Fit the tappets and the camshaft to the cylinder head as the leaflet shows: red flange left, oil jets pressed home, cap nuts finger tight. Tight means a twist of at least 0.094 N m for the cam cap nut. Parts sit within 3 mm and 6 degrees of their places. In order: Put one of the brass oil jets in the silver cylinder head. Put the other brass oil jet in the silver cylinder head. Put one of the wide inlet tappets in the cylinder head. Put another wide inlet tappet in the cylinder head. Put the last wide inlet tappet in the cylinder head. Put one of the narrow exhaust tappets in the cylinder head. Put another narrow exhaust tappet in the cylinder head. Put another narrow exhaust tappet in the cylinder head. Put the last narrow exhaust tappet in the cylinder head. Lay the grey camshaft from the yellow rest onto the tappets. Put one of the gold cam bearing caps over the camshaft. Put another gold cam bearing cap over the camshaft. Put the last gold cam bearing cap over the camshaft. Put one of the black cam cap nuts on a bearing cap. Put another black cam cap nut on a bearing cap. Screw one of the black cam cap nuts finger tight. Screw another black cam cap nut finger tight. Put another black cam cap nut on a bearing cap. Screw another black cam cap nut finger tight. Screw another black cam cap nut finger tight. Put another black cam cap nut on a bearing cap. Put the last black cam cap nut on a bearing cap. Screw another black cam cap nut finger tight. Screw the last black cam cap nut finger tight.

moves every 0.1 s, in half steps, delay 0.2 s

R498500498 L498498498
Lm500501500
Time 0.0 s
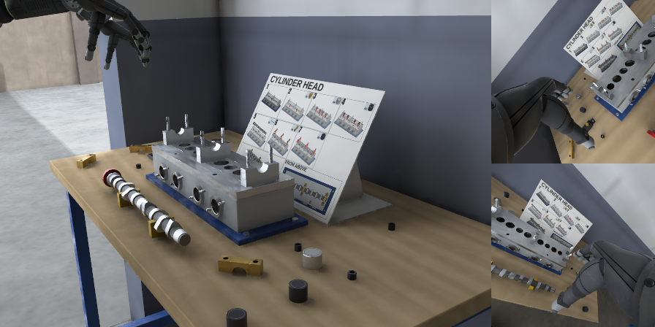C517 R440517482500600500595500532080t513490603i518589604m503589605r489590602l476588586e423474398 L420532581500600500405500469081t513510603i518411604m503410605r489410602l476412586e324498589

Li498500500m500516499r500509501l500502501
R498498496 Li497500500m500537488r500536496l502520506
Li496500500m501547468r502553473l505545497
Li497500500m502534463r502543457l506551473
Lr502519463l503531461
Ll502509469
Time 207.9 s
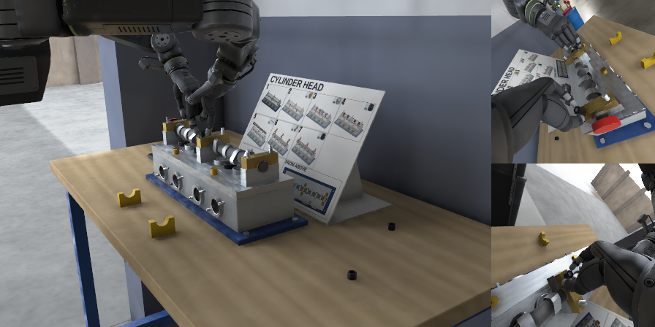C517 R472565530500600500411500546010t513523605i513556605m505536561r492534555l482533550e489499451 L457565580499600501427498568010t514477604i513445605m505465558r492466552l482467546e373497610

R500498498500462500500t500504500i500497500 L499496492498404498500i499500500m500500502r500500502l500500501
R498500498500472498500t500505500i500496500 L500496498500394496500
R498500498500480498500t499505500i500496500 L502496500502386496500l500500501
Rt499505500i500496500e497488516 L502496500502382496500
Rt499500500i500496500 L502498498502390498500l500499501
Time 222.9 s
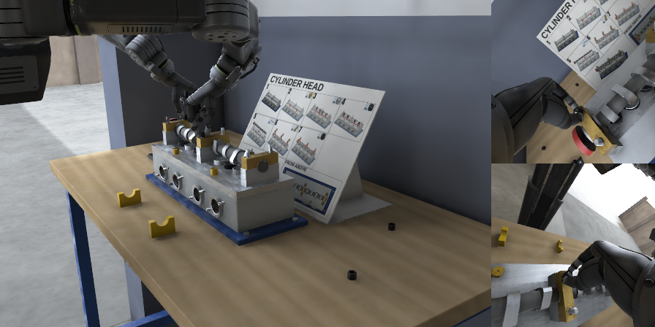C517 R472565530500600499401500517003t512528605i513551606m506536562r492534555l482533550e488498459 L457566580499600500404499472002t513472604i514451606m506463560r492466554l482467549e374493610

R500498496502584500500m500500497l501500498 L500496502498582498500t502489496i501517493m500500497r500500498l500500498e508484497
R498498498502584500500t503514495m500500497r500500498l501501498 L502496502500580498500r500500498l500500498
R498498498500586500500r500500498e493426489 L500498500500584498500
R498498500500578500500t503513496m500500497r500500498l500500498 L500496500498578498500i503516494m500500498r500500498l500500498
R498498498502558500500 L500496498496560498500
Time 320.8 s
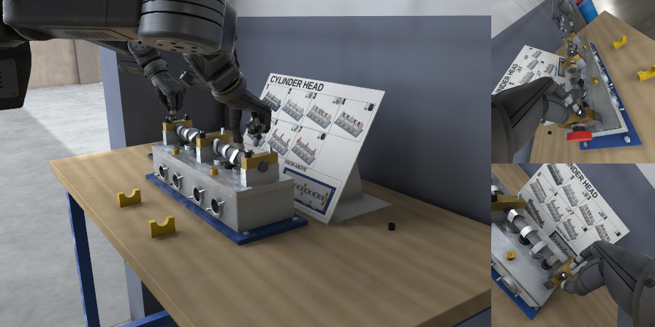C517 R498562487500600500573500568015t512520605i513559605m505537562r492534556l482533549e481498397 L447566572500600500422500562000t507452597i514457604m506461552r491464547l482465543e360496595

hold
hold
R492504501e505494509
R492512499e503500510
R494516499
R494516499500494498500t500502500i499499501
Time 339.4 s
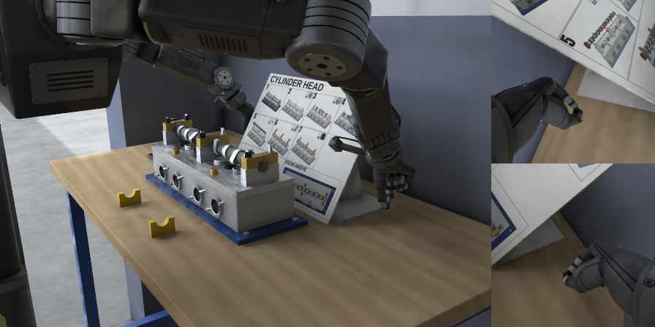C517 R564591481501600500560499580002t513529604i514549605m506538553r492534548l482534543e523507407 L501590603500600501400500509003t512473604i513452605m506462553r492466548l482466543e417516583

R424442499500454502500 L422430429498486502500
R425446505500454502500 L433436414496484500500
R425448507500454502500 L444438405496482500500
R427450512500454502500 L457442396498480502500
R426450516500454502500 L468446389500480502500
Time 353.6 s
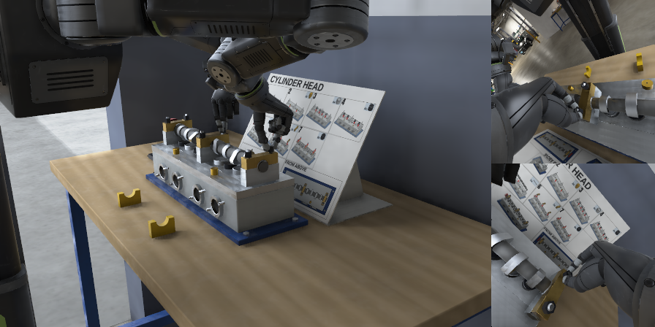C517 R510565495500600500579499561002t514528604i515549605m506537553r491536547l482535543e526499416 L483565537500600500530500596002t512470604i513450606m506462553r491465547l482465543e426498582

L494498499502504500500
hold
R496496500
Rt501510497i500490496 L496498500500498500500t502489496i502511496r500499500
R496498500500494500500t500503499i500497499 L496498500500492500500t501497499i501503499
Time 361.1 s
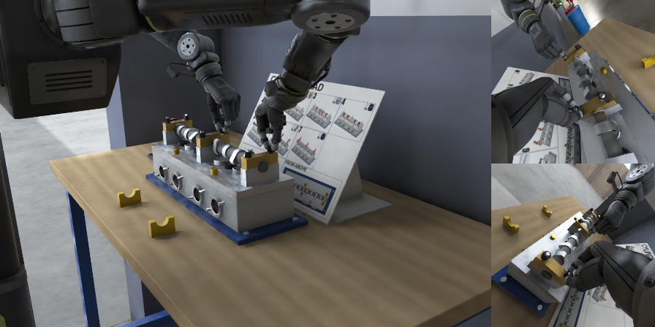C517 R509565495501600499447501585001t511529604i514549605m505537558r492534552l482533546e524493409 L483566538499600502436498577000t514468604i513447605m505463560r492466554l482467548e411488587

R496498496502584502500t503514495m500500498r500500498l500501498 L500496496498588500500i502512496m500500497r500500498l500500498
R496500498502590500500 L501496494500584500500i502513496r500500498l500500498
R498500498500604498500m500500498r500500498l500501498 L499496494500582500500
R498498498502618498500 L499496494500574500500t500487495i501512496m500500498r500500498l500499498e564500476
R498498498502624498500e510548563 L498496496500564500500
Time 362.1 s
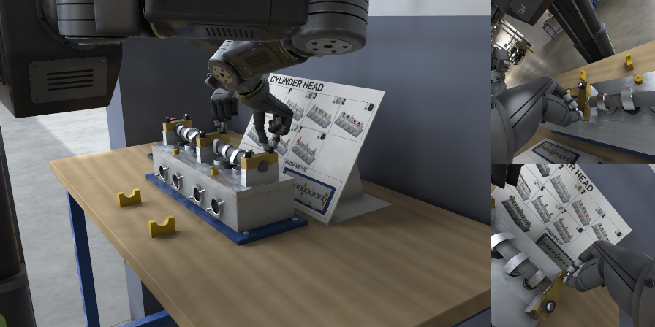C517 R509565495500600501578499562002t512529604i513549606m505538553r491534548l482535543e525501414 L483565538500600499538501592001t514469604i513448605m506462553r492466548l482466543e429497581

Lt499486495r499499499
hold
hold
Lt499484494r500499499
R496498496
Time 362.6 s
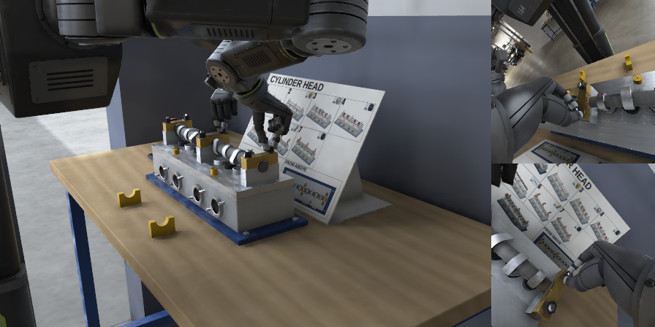C517 R509565495501600500580499561002t512529604i513549606m505538552r491535547l482535543e525501416 L483565538500600500539500592002t514469604i514449605m506462553r491465547l482465543e429497580

hold
hold
R496498496500494500500t502509497i502490497 L496498496502494500500t500491497i501506498
R496500496500482500500t500502500i500498500 L496498496502482500500t500499500i500501500
R496500496500448500500t500499500i500501500e496482457 L496498496502448498500t500501500i500499500
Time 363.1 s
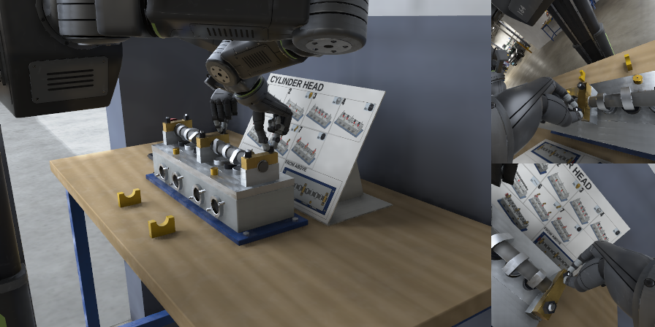C517 R509565495501600500579499561002t512529604i513549606m505538552r491535547l482535543e525501416 L483565538500600500538500592001t514469604i514449605m506462553r491464547l482465543e429497580

R498500496500414502500t500498500i500501499 L496498498502412498500t500501500i500498500
R498500496500392502500t500497500i500501499 L496498500500390498500t500501499i500497500
R496498498500386502500t500497500i500501499e491442465 L498498500498386500500t501501499i500497500e425478525
R498496500502398500500t500495500i500503499m500499502r500500501l500499502 L498498500498398498500t501502499
R500494500504414500500i500502499m500499503r500499503l500499503 L498498500498414498500t500502500i500501500r500500501e465456507
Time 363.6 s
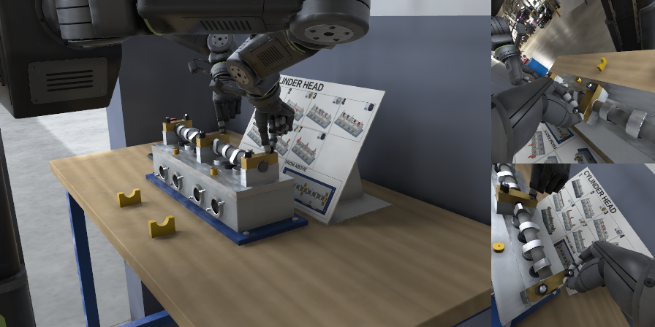C517 R509566494500600499536501593007t512526605i512555606m505538552r491535547l482535543e524496406 L483565537500600502485498599006t513473605i514446605m506462553r491464547l482465543e419496585

R504496500502426500500m500499507r500499506l501498503 L498498500498424498500t499504500i499500500m500501504l500502502
R506496501502430500500m500501505r500499505l501499504e502478524 L498498500500426498500m500500505r500502505l500501504
R506496503502430500500i500499500m500500503l500500503e506538503 L496498498500426500500i499499500m500500505r500501503l500501503e496464496
R498498500502426502500m500500502r500500502l500500503 L497498494498428500500m500500504e475520510
R496498498500414502500m500500502r500500502 L497498494498418500500m500500502r500500502l500500501
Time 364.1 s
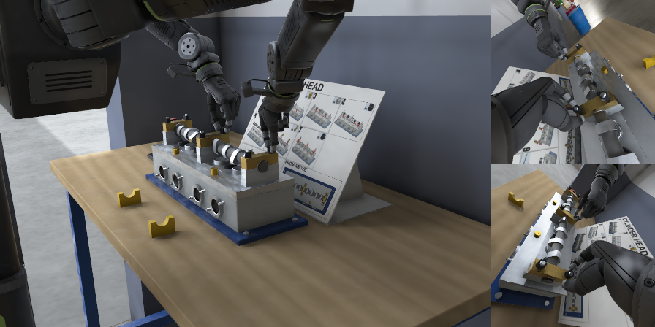C517 R509565494501600499471501596012t512522604i513557605m505537559r492534553l482533547e523483409 L483566538500600502427499568011t513477604i513445605m506463557r492465550l482467546e412485586

R496498500500400500500 L498498500500400498500m500500502
R496498502502396500500m500500502r500500501l500500501 L502496504502386496500l501500501
R496498502502406502500r500500501 L502496502503380494500m499500502r500500502l501500501e543552490
R498498500500424502500m500500502e505516561 L502496500503398494500t499496500i500499500m499501503r500501503l501500503
R500498498500440500500 L500496498500434496500
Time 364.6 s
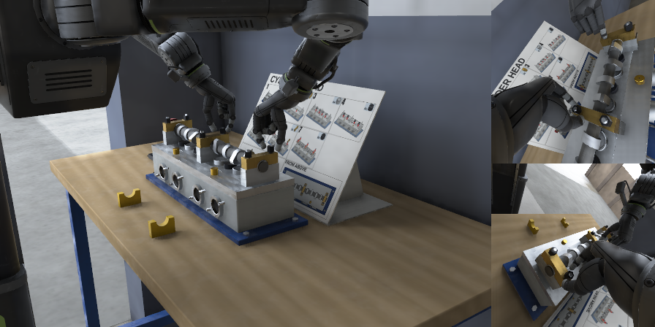C517 R509565494501600500415500553011t512522604i513556605m506536561r492534555l482533550e525496413 L482566537498600500400498501011t513477604i512444605m506463560r492466553l482467547e408495588

R498498498500454498500t500505500i500496500 L500498498502466498500m500500501
R496500498500468498500 Lt500497500
R496500500498482498500t500505500i500496500 L496500500502520502500t500497500i500499500
R498498500t500505500i500496500 L496500498500566502500e461474513
R500498500500522500500t501500500i500496500e501492490 L498500500500602502500t500497500
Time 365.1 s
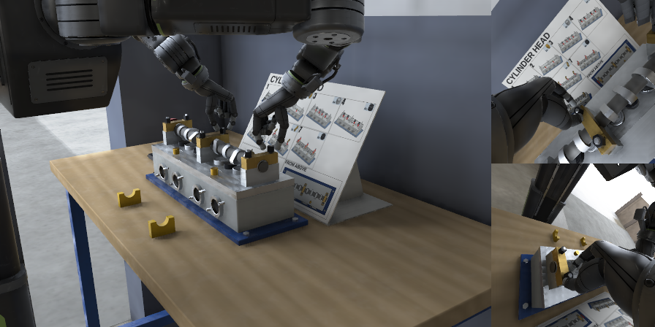C517 R509565494500600501401500515006t512526604i513553605m506536563r492534555l482533550e526499423 L483565537500600501407501463007t512473604i513443605m505463562r492467555l482467550e416500586

R498500498500564500500t500499500i500495500 L496500500498620502500t500497500
R498500498500592500500t500504499i500498499 L498496500498614500500t500497500i500499500
R498498496502592500500t500511497i501493497m500500498r500500499l501500499 L502494498496598498500i500503500e519420488
R500498496502582500500t502517495i502489495m500500497r500500497l501500498 L506494501498580496500t501494498i501508498m500500498r500499498l500500499e527442486
R500498498502576500500t503516495i502487495 L508494503500574496500t502489496i502513497m500500497r500500497l500500498e516500495
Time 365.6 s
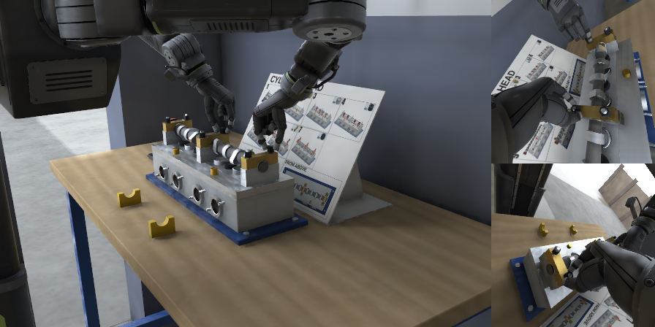C517 R509565495501600499413501550004t512527605i513549605m506537563r492534555l482533550e526497418 L482566537498600501408498539004t512469604i513442605m505463562r492467555l482467550e408490588

R500498500502580500500i503486495m500500497l500500498e493460469 L504496502500576498500t501487495i502512497e501550506
R498498500502584500500r500500498l500500498 L502496500498582500500t499486494m500500497r500500498l501500498
R498498498502584500500m500500497r500500498e493446491 L500496498496586500500i501510497r500500498l501500498
R496498496502582500500r500500498l501500498 L500496496496584500500t498487495i501512496m500500497r500500498
R494498495502580502500 L501496494498582500500r500500498l500500498
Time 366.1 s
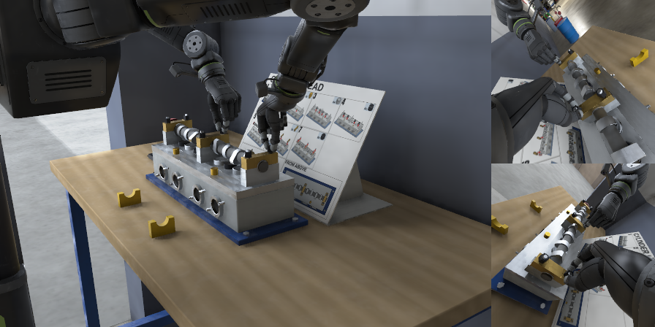C517 R509566494501600499461501592001t512530604i515550605m506537558r492534552l482533547e524490408 L483566538499600502448498585000t515467604i514447605m505463558r492466552l482467548e411490587

R496498498502584502500t504513495m500500497r500500498l500500498e501522484 L501496494498582500500t499488496m500500497r500500498l500500498e556520481
R498500498502598500500e503568492 L501496494500580500500
R498498500502612498500t506513496r500501498l500500498 L499496494500576502500t499487495m500500498r500499498l500500498e567498474
R500498498502624498500t506513496i500485494m500501498l500501499 L498496496500566502500
R500498498502614498500t505509497i500489496m500501499e512540573 L498496496500552500500t499490497i501507498r500500499
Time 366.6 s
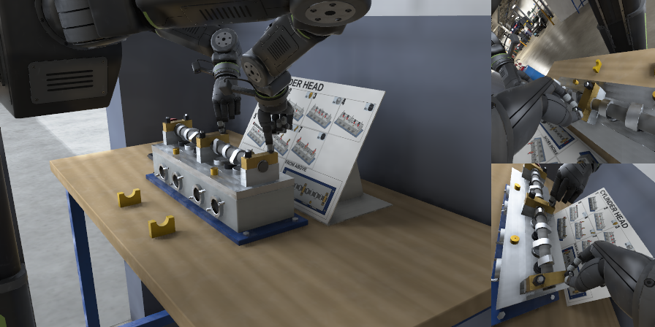C517 R509566494500600499528501596001t511530604i515550605m506537554r492534549l482533544e524491405 L483566538500600501509499600000t514469604i513448604m505463555r492467549l482467545e421497584

R498498498502572498500t500503499i501497499m500500501r500499500l500500501 L498496496500526500500t500497499i500502499r500501501l500500501
R496498498500518498500t496500499i502501500r500499501 L498498496500496500500t500501500i500499500m500500501
R496500498498458498500t497500499i501502500e498480474 L498498496500450500500i500498500
R498500496498414498500t498499500i500502500 L498498496500412500500t500501499i500498500
R498500496498390500500t499498500i500502500e492480457 L496498498500390500500t500501499i500497500e425480529
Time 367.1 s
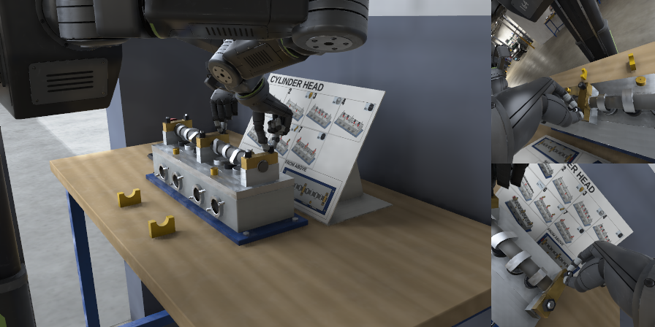C517 R509565495500600501574500567003t512529604i515552606m506537554r492534549l482534544e525500414 L483565538500600500531500595003t514471605i513447604m505463554r492467549l482467545e428497581

R498498496500386500500t500496500i501503500 L496498500500386498500i500499500
R500496498502398502500i501503500e494424499 L498498500498400498500i500501500e446462517
R502496498504414502500t501497500i500501500m500499501r500500501l500500501 L498498498498416498500t500502500m500500501r500500501l500500501
R506496501502428500500i498500500m500499504r500500503l500499503e498426540 L498498500498426498500t499505501i500500501m500500502r500500502l500500502
R506496503502432498500t501498501m500500505e502488520 L498498500500428498500m500502504r500499504l500500503
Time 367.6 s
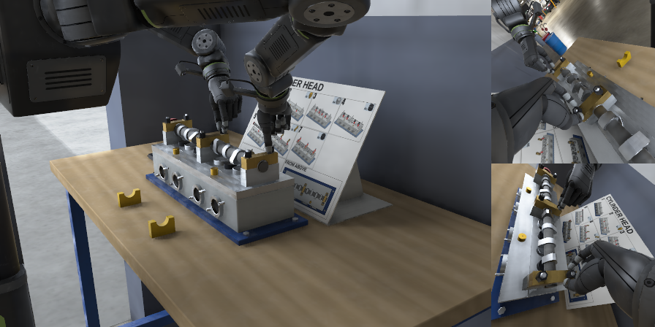C517 R508566494500600499503501600009t511525604i516556606m506537555r492533549l482533545e524491405 L483566537499600501453499588006t514472604i513445604m505463555r492467549l482467545e414492587

R502496502502430500500i498500500m500500505l500500503e506548497 L496498498500430500500i500499500m500500505e499460494
R498496500500428502500m500500504r500500502e507576493 L497496494498432500500m500500504r500499503l500500502e475518510
R496498496500420502500t501500500 L497498494498422500500m500499503r500500502
R496498500500404500500r500500502l501500501 L498498500500404498500l500500501
R496498502502398500500 L500498504502388496500l501500502
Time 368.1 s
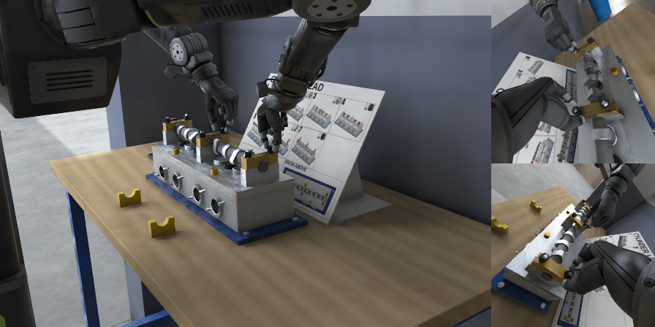C517 R509565494501600499450501586011t512522605i513556606m506536561r492533553l482533548e524489408 L482566537498600500414498550010t513477605i513444605m505464560r492466554l482467548e411484586

R498498502502406502500r500500501l500500501e508524565 L502496504502380496500m500500501e539554491
R498498500500422502500r500500501l500500501 L502496500503396494500t499494500i499499501e558532485
R498498498500438500500 L502496498502430496500
R498500498500452500500t500506500i500494500 L500498498502464498500t500494500i500499500
R498500498500468498500 Lt500494500
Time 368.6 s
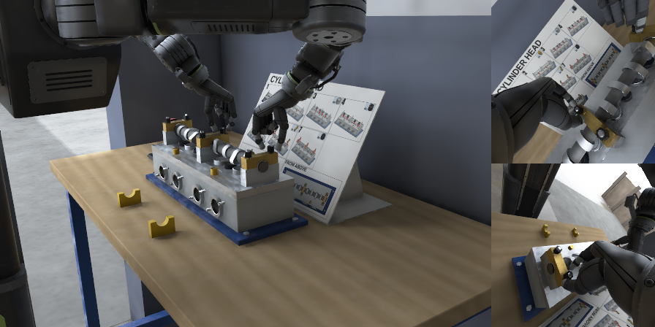C517 R509565494500600500406500533011t512523605i513556606m506536562r492533555l482533550e526498418 L483565537500600500404500472009t513475605i513443606m505464562r492466555l483467550e413498587

R498498500498480498500i500493500 L496500498500516500500t500497499i500505499
Rt500505500i500494500 L498500498500560502500t501493497i501509498m500500499l500500499e465478511
R498500500500516500500t500502499i500496499 L498502500500598502500t502488495i502513496m500500497r500500497l500500498
R498500498500560500500t500508497i501493497l500500499 L498500500500618502500t502486495i502513496e459442508
R498500498500590500500t501513495i502488495m500500498r500500498l500500498e498486432 L498498498498616500500m500500497l500500498
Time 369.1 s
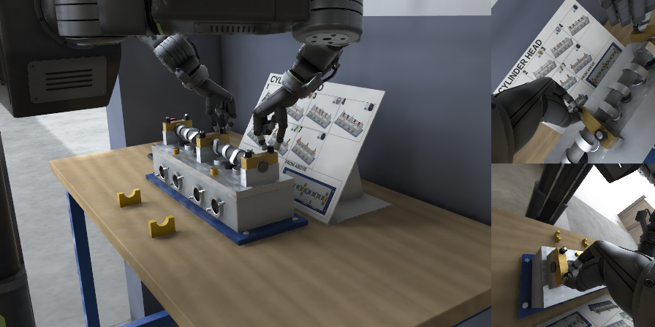C517 R509565494500600500401500514003t513527605i513550606m506536562r492533555l482533550e526499424 L483566537499600501401499483001t513470604i513447605m505464561r492466555l482467550e413497587

R500498496502592500500t502517494i503486494m500500497l501500498 L500496498496598498500t501489496i502513496m500500497r500500498l500500498
R500498496502580500500r500500497l501500498 L502496500498580498500r499500498e532432483
R498498498502572500500i502485494m500500497l501500498 L504496502500568498500m500500497r499500498l500500498e519488494
R498498498500576500500t503514495m500500497r500500498l500500498 L502498500500572498500
R498498498500582500500t504514495r500500498l500500498 L500498498498580500500m500500497r500499498l501499498
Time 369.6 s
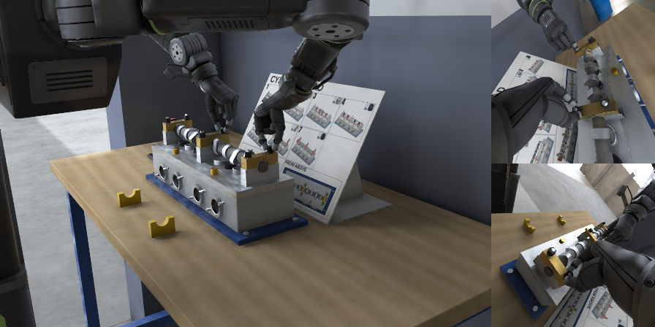C517 R509566494501600500427501568001t511529604i515549606m506536559r492533553l483533548e525496412 L483566538499600501419499558000t512468604i513448605m506464557r492466551l482467547e411482586

R500498498502586500500m500500497r500500498l500500498e493456483 L498498496498588500500
R498500496502586500500e494486477 L498498496498590500500
R496500496502586500500m500500497r500500498l500501498 L498498496498590500500t500488496m500499499r500499498l500500498
R496500496502592500500 L498498496498588500500
R498498498502606498500 L498496496500584500500e562516477
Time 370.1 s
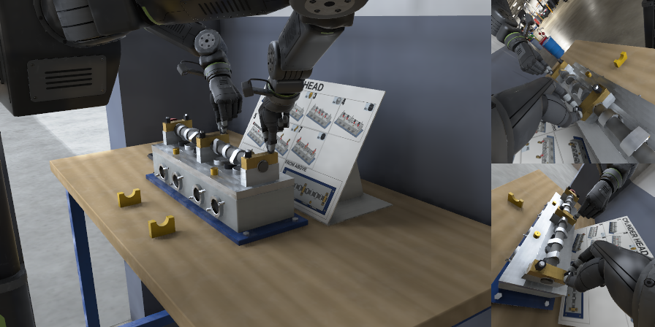C517 R509566495500600499483501599001t512530604i513550605m506536555r492533550l482533545e524489406 L483566538500600501470499596000t513468604i513448605m506464553r492465549l482466544e415493586

R500498498502618498500t504513496m500501499r499501499l500501499 L498498496500578500500
R500498498502624498500e511550555 L496498496500566500500e556500477
R498498498502612496500e515522578 L496498496500550500500
R498498498502574496500 L496498496502528500500
Rt500513495r500501499 L496498496502512500500
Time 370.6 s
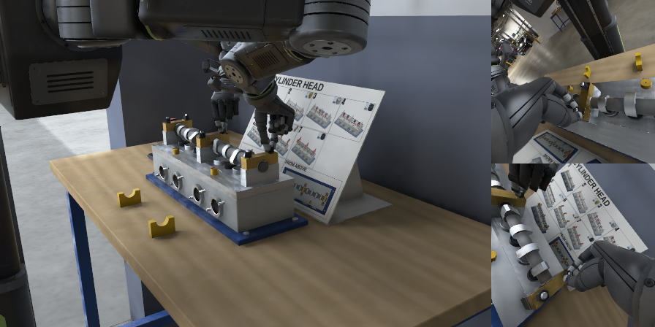C517 R509566495499600500563501577001t514530604i513550606m506537553r491534548l482535543e524500407 L483565538500600499530500595001t512469604i513449604m506463553r492465547l482466543e426497582

R496498496500510498500
hold
hold
R498498496500494500500t501509497i502489496r500501500 L496498498502494500500t501491497i501507498r500499500l500499500
R498498496500482500500t500502499i500497499r500501500e497490490 L496498498502482500500t500498499i500502499r500499500l500499500
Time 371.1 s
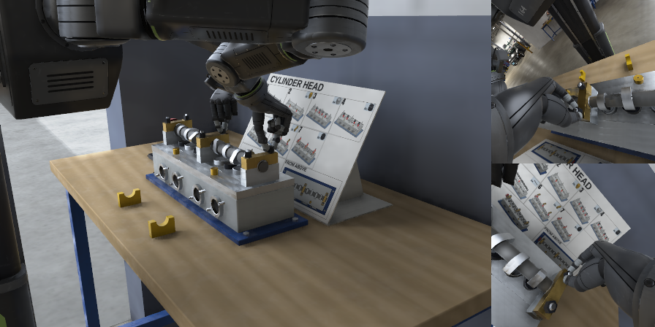C517 R509565495500600501580499561001t513530604i513550606m506537553r492535547l482535543e525502415 L483565537500600500538500592001t512470604i513449604m506463553r492465547l482466543e429497580

R498500496498448500500t500499500i500501500r500499500 L496498498502448500500t500501500i500499500r500501500l500501500
R498500496498414500500t500499500i500501500r500499500 L496500498502414498500t500501500i500499500r500501500l500501500
R496500496498390500500t500498500i500501500e492480453 L496500498500390498500t500501500i500498500e425484531
R498498498500384500500t500497500i500501499e491440465 L498500500500384498500t501502500i500497500e450486518
R498496498502396500500t500495500i500503499m500500502r500500501l500500501 L498498500498396498500t501502500i500497500e442464517
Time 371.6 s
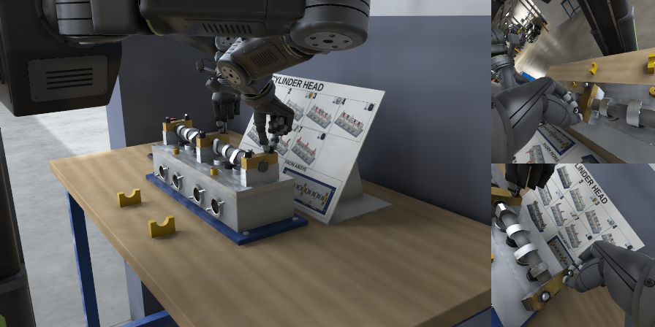C517 R509566494500600499552501585004t514528604i513553606m506537553r492534547l482535543e525499409 L483566537500600501503499600005t511473605i513448605m506463553r492465547l482466543e424496583

R502494500504414502500t499496500m500498503r500500503l501498502 L498496500498412498500
R502496500504424502500m500499506l500498504e499436534 L498496500498422498500t501504499m500501503r500500501l501500501
R506496503502430500500r500499505l500499503e502484520 L498498500500428498500i500500501m500500505r500501505l501501502
R504496502502434498500i500499500m499500505e504536500 L496498498500434498500t500502500m500500506l501501505e509442487
R498496500502434500500i500499500m499501504r500500504l500500501 L495496493498436500500m500500505l500501504e484500505
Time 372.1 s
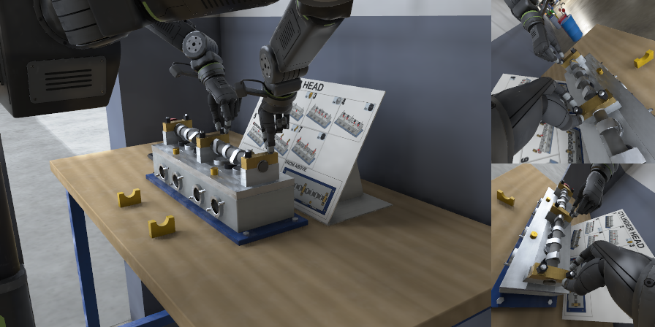C517 R509566494500600499481501598010t513523604i513557605m506536557r492534550l482533546e523485408 L483566538499600501434499575010t513476604i513445605m506463554r492465548l482466543e412487586

R496498496502430502500m500500502l500500501 L495498491498432500500m500500502r500500502
R496498500500412502500m500501502l500500501 L498498498500414498500i499500500m500500502r500500502l500500501
R496498502500398500500r500500501l500500501 L500498504502394496500l500500502
R498498502502402500500l500500501e508528565 L501496506502382496500m499500502r500500502e524566498
R498498500502416502500l501500501 L502496502500388496500t500496500i500502500r500500502e555536487
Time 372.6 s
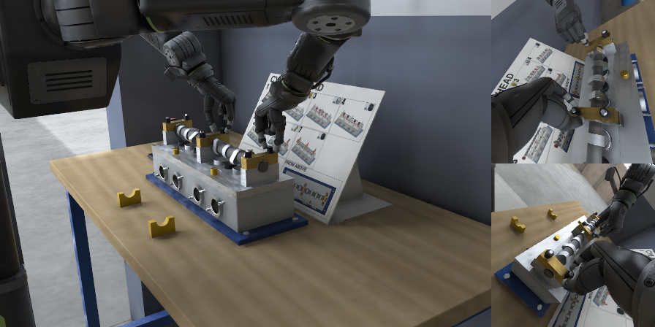C517 R509566494501600499429501571011t513523604i513556605m505536562r492534555l482533548e525494410 L482566537498600500404498527011t512477605i513444606m506463560r492466553l482467548e409488587

R498500498500434500500l501500502 L502496498500420496500t500495500
R498500498500448500500t500502500i500497500 L500498496502454498500t500495500i500501500m500500501
R498498498498464498500t500504500i500496500 Lt500495500
R498498500498478498500i500495500 L496500498502504500500t500495500
R498498500500488498500t500503500i501495500 L498500500500546500500t500498500i500502500
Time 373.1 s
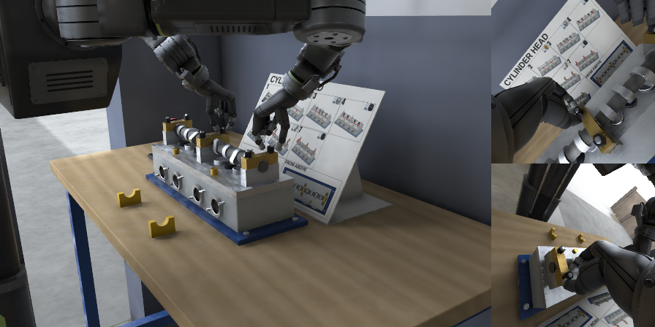C517 R509565494500600501402500521009t513524604i513555605m505537562r492534555l482533550e526498422 L483565537500600500407500463006t512473605i513445606m505464562r492466555l482467550e416497586

R498500500500504500500t500503500i501495500e501502506 L498500500500588500500t501496498i501507498e449470513
R498500498500544500500t500499500e501494470 L498500500500612502500t501491497i502511497m500500498r500500498l500499498
R498500498500582500500t500504499i500495498m500500499 L498498500500616500500t501486495i502515495m500500497l501500498e472448503
R498500496500594500500t500510497i501490496m500500497r500500498l500500498 L498496498498604500500r500500497l501500498
R500498496502586500500t501515495i502487495 L500496498498588498500i503516495m500500497l501500498e521444488
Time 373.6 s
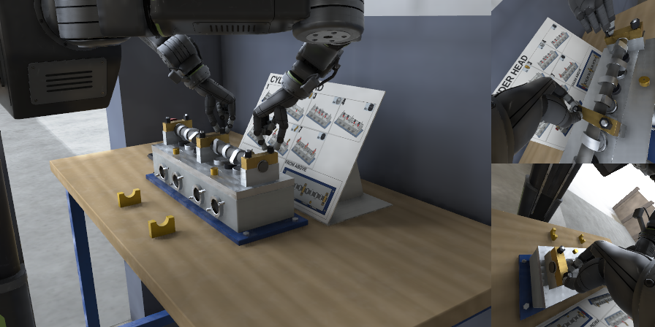C517 R509566495500600500404501529004t513526604i513550606m505537563r492534555l482533550e526498422 L482566537498600501401498514001t513469604i513447605m505464561r492466554l482467549e410493588

R498498498502578500500t502513495m500500497r500500497 L502496500498576498500t502489496r500500498e517480493
R498498498502578500500t503513496i502486495m500500497l501500498 L502496500498574498500m500500497r500500498l500500498e506534503
R500498498502582500500r500500498 L500496498498580500500r500500498l500500498
R500498498500584500500m500500497r500500498l500500498e493450485 L498496498498584500500
R498498498500584500500r500500498l500500498e494480479 L498498498498586500500t502487495i502514495m500500498r500500498l500499498
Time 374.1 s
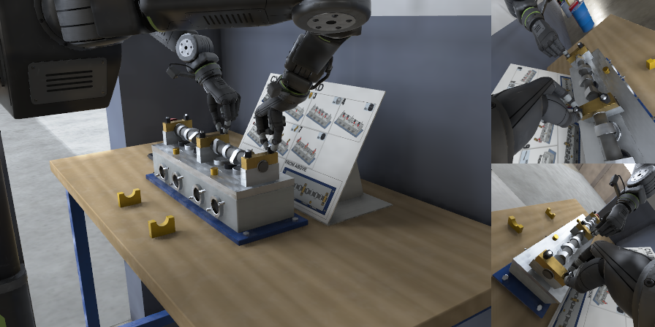C517 R509566494501600500443501582001t512529604i513550605m505537558r492534552l483533547e525493410 L483566538499600501432498573001t513469604i514449605m505463557r492466551l483467546e411486587

R496498496502584500500 L498498496498586500500
R496498496502586500500t502511496m500500498r500500498l500500498 L498496496498586500500
R498500498502598498500 L496496496500584500500m500499498r499499499l500499499
R498498498502612498500e504544498 L496498496500580500500e565500474
R498498498504622498500m500500498r500501499l500501499e509558539 L496498496500570500500
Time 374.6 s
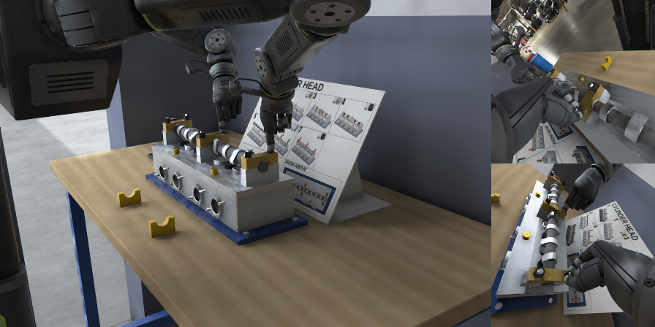C517 R509566494500600498505502600001t512530604i513551606m505537555r492533550l482533545e523491404 L483566538500600500493500600000t512469604i514449606m505463555r492466549l482466543e417497586

R498498498504622496500t501509497i502487495e514538571 L496496496500558500500t503489496i501511496r500499499
R496498498502586496500t500504499i501494498m500500499 L496498496t501495499i500505499
R496498498502536496500t499500500i500501500m500500501r500499501l500499501e505498539 L496498498502504500500t500499500i500499500r500501500
R498498498500474498500t499499500i500502500 L496498498502462500500t499500499i500498500r500501501
R498498496500424500500t500499500i500502500 L498498498502420500500t500500499i500497500e448490525
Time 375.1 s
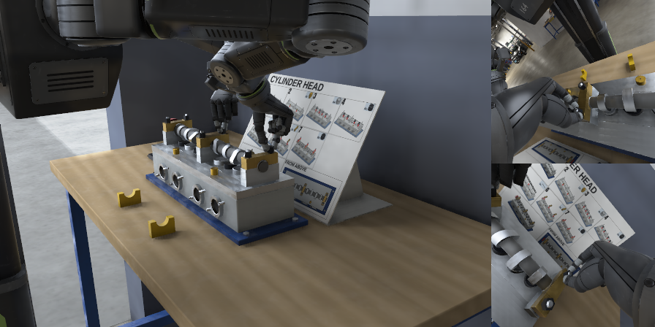C517 R509566495500600500576500565002t514529604i513551605m505537553r492534548l482534543e525501413 L483566537500600499536501593003t512471605i514449605m505462553r492465548l482465543e428498581

R498500496498394500500t500498500i500502500 L498500500502394498500t500501499i500497500
R496498498500384500500t500496500i500503500e489442463 L498498500500384498500t501503500i500495500e427472528
R498498500502396500500t500498500i500502500 L496498500498396498500i500497500
R500494502504412502500 L496496500498412498500i500499500
R502494500502426502500t500499500m500500502r500500501l500500501e499428536 L498498500500424498500t500502500m500501504r500500502l500501503
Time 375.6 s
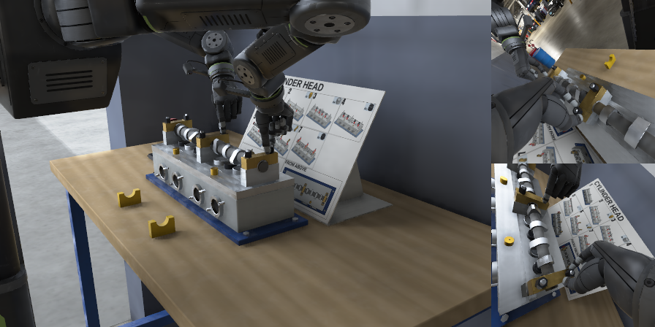C517 R509566494500600498522501598008t513526604i513556606m505537554r492533549l482533544e524494406 L483566537499600501471499596009t512474604i514444605m505462553r492466548l482465543e417495586

R506494501502432500500t500498500m500501503r500500503e500462528 L500498500500430498500t500502500i499500500m500500505
R504496502502430498500m500501504l500501503e506526505 L498498498500430498500m500500505r500499504l501502503e501450492
R500498502502428500500t500498501m500499505l500500503 L495498493498430500500m500500505r500500503l500501504e486500503
R496496498502422502500r500500502 L497498492498424500500m500501503
R496498498502408502500t500499500m500499503 L498500498500408500500m500501503r500500502
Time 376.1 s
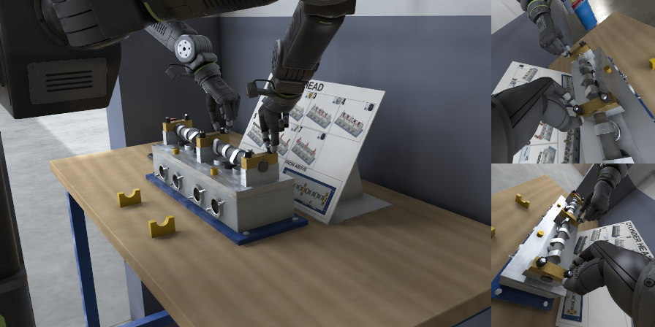C517 R509566494501600499464501593011t513524604i513556606m506538558r492533552l482533547e524484409 L483566538499600501422499562011t512477604i513444605m505463558r492466552l482467546e412484586

R496498500500396500500r500500502l500500501 L500498502500392496500m500500502l500500502
R496498502500402500500m500500502r499501502l501500502 L502496504501382494500r500500502
R498498502500416500500e506520565 L502496502501388494500t501498500i500503500e551542487
R498500500500434500500 L502496500502418496500t501496500i500505500
R500498498500448500500t500503500i500495499 L500496498502454498500i500505500
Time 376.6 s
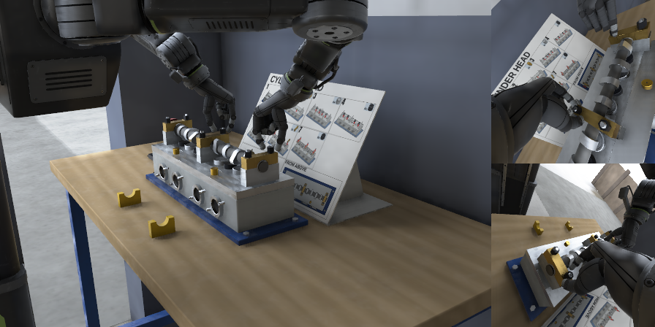C517 R509565494501600500411500546011t513523604i513556606m506536562r492533555l482533549e526497415 L482566537499600500400499490011t512477604i513444605m505464562r492466555l482467550e409496588

R498498498500464500500t500504500i500493499 L498498498502480500500t500497500i500506500
R496498498500476500500t500504500i500494500 L496500498502504500500t500497500i501506500
R496500500t500504500i501496500 L496500500502546502500t500497500i500501499e473484508
R498500500500506498500t500503500i500501500 L496500500500588502500t500497500
R498500498500546498500t500501500i501497499e499488466 L496500500500614502500t500497499i501509498e453446510
